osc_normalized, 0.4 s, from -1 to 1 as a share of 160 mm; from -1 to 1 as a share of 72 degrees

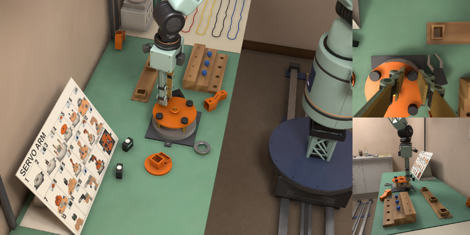R 698 453 102, 1 0 -100, -16 -99 -1, 34. Base. Camera 426 1780 1339, 12 -70 -71, -98 -20 4

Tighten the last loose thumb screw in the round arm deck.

[0.005, 0.000, -0.001, -0.005, 0.000, 0.492, 0.62, 0.000, 0.000, 0.000]
